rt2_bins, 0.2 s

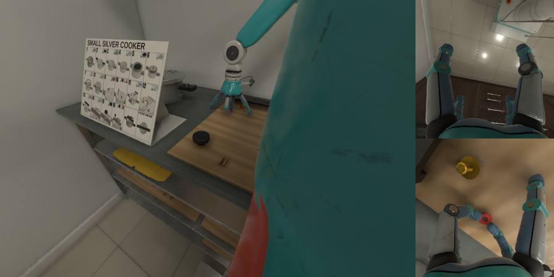R 311 -592 19, 0 0 -100, -9 100 0, 17, tips 0 -16 111, 88 0 115, 0 15 111, -85 0 117. L 301 297 158, 0 0 -100, -50 -87 0, 126, tips 0 73 123, 73 0 123, 0 -73 123, -73 0 123. Base. Head -60 38. Camera 119 -75 289, 39 -68 -62, -87 -50 0

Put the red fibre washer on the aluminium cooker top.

0 129 127 132 128 128 128 249 128 128 128 128 128 128 128 128 128 128 128 128 128 128 128 128 128 128 0 128 128 128 128 128 128 128 128 128 128 128 128 128 128 128 128 128
